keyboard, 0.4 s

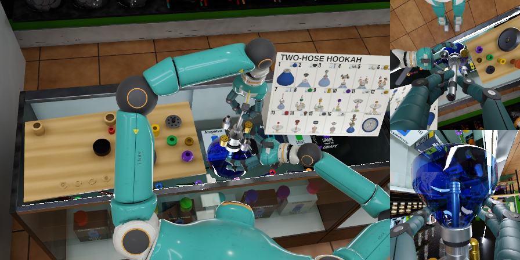R 210 1103 634, -86 42 28, -31 2 -95, 90, tips 0 -52 146, 12 62 148, -12 49 147. L 198 899 639, 0 100 0, -95 0 30, 2, tips 0 10 145, 12 -9 146, -12 -9 146. Base. Camera 1190, 6 84 54, 100 -7 0

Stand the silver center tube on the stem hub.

R> x15 L> a1 f3 k1 l1 x2
